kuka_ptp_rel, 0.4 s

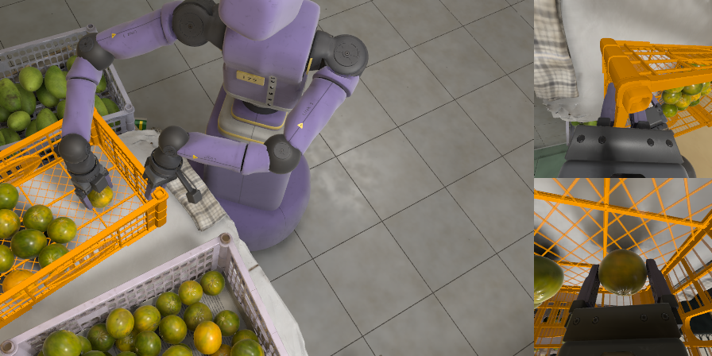R joints 46 64 -49 83 80 -67 -61, 384 -310 39, 7 20 -98, -94 33 0, 60. L joints 84 -12 -90 76 54 -77 -37, 378 -168 123, 26 -20 -94, 76 -57 33, 17. Torso joints 128. Camera 935 90 1331, -49 -1 -87, -24 96 12

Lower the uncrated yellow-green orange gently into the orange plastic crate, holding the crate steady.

R: PTP_REL {A1 0.36, A2 0.14, A3 0.19, A4 -0.24, A5 0.55, A6 -0.71, A7 -0.40}
R: GRIP(68.0)
L: PTP_REL {A1 0.01, A2 0.00, A3 0.00, A4 0.10, A5 -0.03, A6 -0.05, A7 0.07}
L: GRIP(7.1)
